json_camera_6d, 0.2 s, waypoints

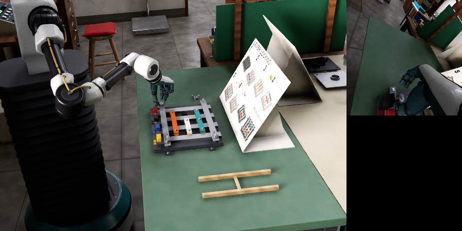R -51 -68 1728, 6 86 51, 47 -48 74, 40, tips 17 12 124, 24 67 126, 7 68 126, -10 40 66, -21 39 59. Base. Camera 877, -5 -86 -51
{"arm": {"position": [-0.051, -0.068, 1.728], "rotation": [-0.881, -0.194, 0.431, 0.469, -0.475, 0.745], "gripper": 0.040, "thumb": [0.017, 0.012, 0.124], "index": [0.024, 0.067, 0.126], "middle": [0.007, 0.068, 0.126], "ring": [-0.010, 0.040, 0.066], "little": [-0.021, 0.039, 0.059]}, "base": [0.000, 0.000, 0.000]}

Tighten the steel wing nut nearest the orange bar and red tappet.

{"arm": {"position": [-0.055, -0.060, 1.719], "rotation": [-0.838, -0.242, 0.490, 0.544, -0.451, 0.708], "gripper": 0.034, "thumb": [0.015, 0.022, 0.124], "index": [0.023, 0.062, 0.124], "middle": [0.006, 0.063, 0.124], "ring": [-0.010, 0.040, 0.064], "little": [-0.021, 0.039, 0.058]}, "base": [0.000, 0.000, -0.001]}
